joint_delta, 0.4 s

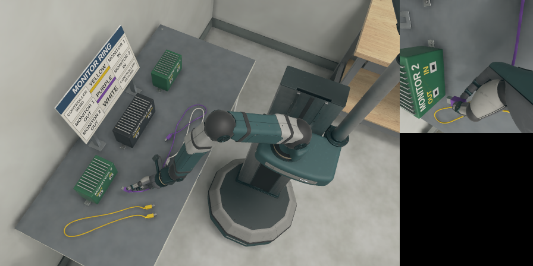R joints 55 55 108 -34 163, 425 -531 92, 71 -70 -6, -20 -12 -97, 2, tips 20 35 124, 16 58 125, 7 45 63. Torso joints 713. Base. Camera 726 -138 1454, -43 -15 -89, -39 92 3

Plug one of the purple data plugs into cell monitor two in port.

R500500500500500498t498512496i502488496m500499501 B500500500
